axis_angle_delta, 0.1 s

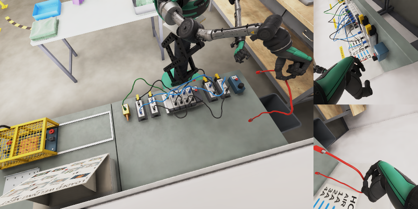R 741 -263 482, 52 -37 -77, 57 82 0, 0, tips 17 38 108, 19 53 109, 7 46 62, -10 43 56, -22 42 51. L 496 90 131, 96 -9 -26, 10 100 0, 17, tips 17 -24 107, 17 -69 108, 6 -44 74, -10 -40 66, -21 -39 59. Base. Camera 705 -821 992, -40 23 -89, 65 75 -9

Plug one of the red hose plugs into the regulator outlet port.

right position: 0.6 3.1 0.3; rotation: 0.03 -0.12 0.99 4.0; thumb: 0.1 1.0 -0.6; index: 0.2 -0.9 -0.6; middle: 0.0 0.0 0.0; ring: 0.0 0.0 0.0; little: 0.0 0.0 0.0
left position: -0.1 -0.9 0.2; rotation: 0.00 0.01 -1.00 1.0; gripper: 1.7; thumb: 0.0 0.0 0.1; index: 0.0 0.0 0.0; middle: 0.0 0.0 -0.1; ring: 0.0 0.0 0.0; little: 0.0 0.0 0.0
base: 0.0 0.0 0.0
